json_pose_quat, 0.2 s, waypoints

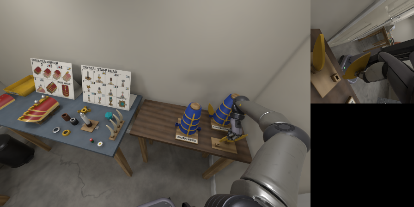R 329 -507 148, 5 17 -98, -95 31 0, 0, tips 13 33 104, 20 45 105, 5 45 105, -8 36 47. Base. Head -15 46. Camera 128 -24 746, 67 -18 -72, -26 -97 0
{"arm": {"position": [0.329, -0.507, 0.148], "rotation": [0.069, -0.583, 0.807, 0.053], "gripper": 0.000, "thumb": [0.013, 0.033, 0.104], "index": [0.020, 0.045, 0.105], "middle": [0.005, 0.045, 0.105], "ring": [-0.008, 0.036, 0.047]}, "base": [0.000, 0.000, 0.000], "head": [-0.262, 0.802]}

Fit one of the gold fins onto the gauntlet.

{"arm": {"position": [0.328, -0.505, 0.156], "rotation": [0.064, -0.661, 0.745, 0.060], "gripper": 0.001, "thumb": [0.019, 0.072, 0.078], "index": [0.015, 0.025, 0.094], "middle": [0.004, 0.024, 0.092]}, "base": [0.000, -0.001, 0.000]}
